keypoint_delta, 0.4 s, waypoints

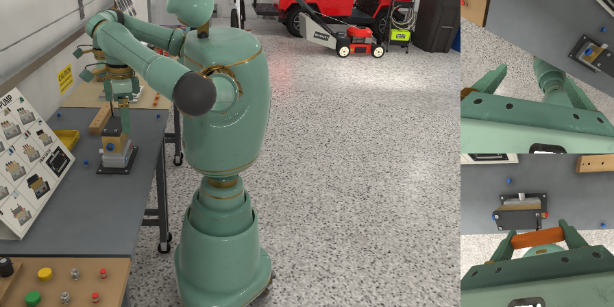R -391 482 1258, 2 100 1, -22 0 97, 79. L -268 445 968, 0 100 0, -30 0 95, 110. Base. Camera 1567, 2 49 87, 100 -4 0

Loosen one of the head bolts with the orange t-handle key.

R500496500494500509506500492 L500500500 B500500500
